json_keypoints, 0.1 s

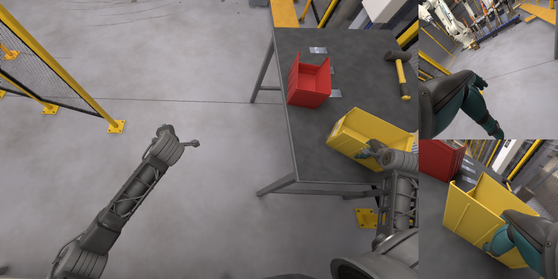R 202 -700 40, 0 0 -100, 52 -85 0, 0, tips 15 37 124, 21 49 125, 6 50 123, -13 49 122. L 523 2 102, 0 0 -100, -100 0 0, 96, tips 15 12 123, 21 -106 124, 4 -106 125, -13 -107 122. Base. Camera 215 -23 751, 38 -16 -91, -38 -92 0
{"right": {"points": [201.7, -700.2, 160.3, 196.6, -691.4, 40.4, 207.0, -708.4, 40.3], "thumb": [14.9, 37.2, 124.0], "index": [21.5, 48.6, 125.1], "middle": [5.5, 49.5, 122.8], "ring": [-12.6, 49.1, 122.4]}, "left": {"points": [523.2, 1.6, 222.0, 465.1, 1.5, 102.0, 581.1, 1.6, 102.0], "thumb": [15.1, 12.0, 123.1], "index": [21.1, -105.6, 124.2], "middle": [4.0, -106.2, 125.3], "ring": [-12.5, -106.9, 121.5]}, "base": [0.0, 0.0, 0.000]}

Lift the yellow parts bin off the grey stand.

{"right": {"points": [201.1, -698.7, 163.3, 196.1, -690.0, 43.3, 206.5, -707.1, 43.3], "thumb": [21.4, 79.8, 99.2], "index": [17.6, 23.1, 110.7], "middle": [5.2, 42.3, 118.9], "ring": [-10.8, 40.6, 117.9]}, "left": {"points": [523.0, 1.9, 222.1, 464.9, 1.9, 102.1, 580.9, 1.9, 102.1]}, "base": [-0.1, -0.2, 0.000]}
